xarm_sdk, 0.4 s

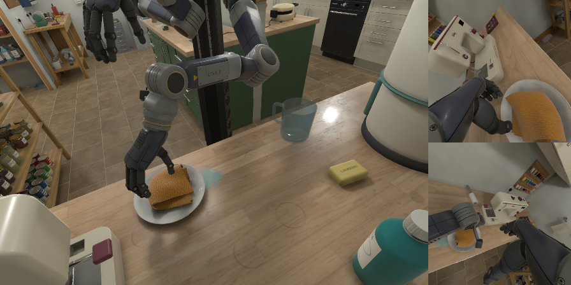R 518 62 366, 0 0 -100, 100 0 0, 96, tips 15 -12 123, 21 106 124, 4 106 125, -13 107 122, -28 104 102. L 668 142 103, 5 17 -98, -85 53 5, 58, tips 15 -5 124, 21 -76 125, 4 -80 125, -12 -81 122, -28 -83 109. Camera 917 421 487, -70 -31 -65, -33 94 -10
right.set_servo_cartesian([517.6, 62.2, 365.6, -179.9, 0.1, 90.0])
right.set_gripper_position(850)
right.move_thumb(14.9, -12.0, 123.1)
right.move_index(21.1, 105.6, 124.2)
right.move_middle(3.9, 106.3, 125.3)
right.move_ring(-12.6, 106.7, 121.6)
right.move_little(-28.2, 104.4, 102.2)
left.set_servo_cartesian([667.7, 142.1, 103.4, 177.0, 10.0, -122.2])
left.set_gripper_position(515)
left.move_thumb(15.1, -5.0, 124.4)
left.move_index(20.5, -76.4, 125.5)
left.move_middle(4.4, -79.9, 125.2)
left.move_ring(-12.3, -80.6, 121.7)
left.move_little(-27.6, -83.0, 109.1)

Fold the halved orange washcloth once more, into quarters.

right.set_servo_cartesian([517.5, 62.1, 365.6, -179.9, 0.1, 90.0])
left.set_gripper_position(353)
left.move_thumb(15.5, -22.7, 123.3)
left.move_index(20.5, -68.7, 124.5)
left.move_middle(4.4, -72.6, 124.7)
left.move_ring(-12.3, -76.8, 121.6)
left.move_little(-27.6, -77.9, 109.1)
